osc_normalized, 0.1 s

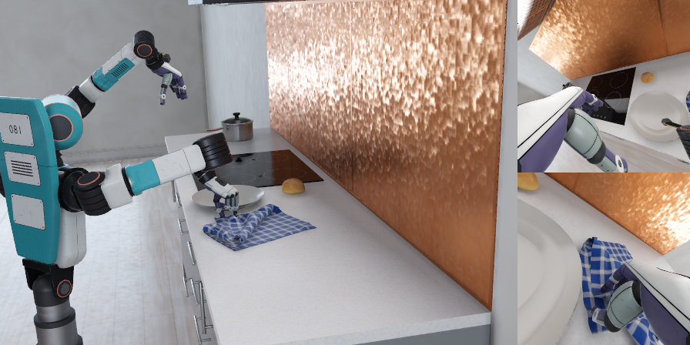R 539 -277 931, 0 -1 -100, 28 -96 1, 12, tips 15 25 122, 16 70 123, 7 36 86, -9 31 78, -18 32 70. L 561 -53 1314, 0 0 -100, -100 0 0, 93, tips 15 10 122, 21 -103 119, 4 -105 123, -13 -106 119, -28 -102 98. Camera -1070 -1525 1615, 79 55 -26, 56 -83 -5

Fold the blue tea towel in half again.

[-0.002, -0.001, 0.046, 0.000, 0.000, 0.000, 0.61, 0.000, 0.000, 0.000, 0.000, 0.000, 0.000, 0.000, 0.000, 0.000, 0.000, 0.000, 0.000, 0.000, 0.000, 0.000, -0.001, -0.001, 0.000, 0.000, 0.000, 0.000, -1.00, 0.000, 0.000, 0.000, 0.000, 0.000, 0.000, 0.000, 0.000, 0.000, 0.000, 0.000, 0.000, 0.000, 0.000, 0.000]
